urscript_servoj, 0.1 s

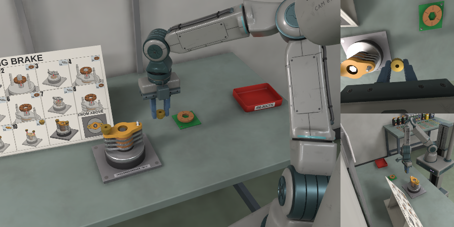R joints 37 40 72 103 -41 68 -120, 527 108 989, 0 0 -100, -22 -98 0, 28. Torso joints 480. Camera -237 526 1657, 68 -40 -61, -52 -86 -1
servoj([0.6460, 0.6897, 1.2488, 1.8043, -0.7073, 1.1853, -2.0972])
rq_move(190)
set_torso([0.480])

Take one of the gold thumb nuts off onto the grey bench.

servoj([0.6184, 0.6431, 1.0999, 1.8665, -0.6608, 1.0526, -1.7005])
rq_move(255)
